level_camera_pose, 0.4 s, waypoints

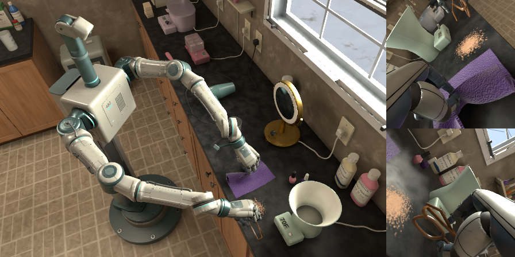R 110 1055 458, 43 86 -28, 89 -35 29, 17, tips 15 19 122, 15 69 122, 7 32 70, -8 29 64, -17 31 56. L 120 1096 703, 14 99 6, -55 3 83, 0, tips 24 -49 117, 21 -64 123, 6 -36 87, -8 -31 78, -19 -32 71. Camera 1135, -8 75 66, 99 11 0
R527764364543586472589465529017t500500500i500500500m500500500r500500500l500500500 L530774426514599506445503583000t500500500i500500500m500500500r500500500l500500500

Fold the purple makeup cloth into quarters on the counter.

R527764364543586472589465529001t499511498i501489498r500500498l501500501 L527772431518598507445504583000t500489493i500506500
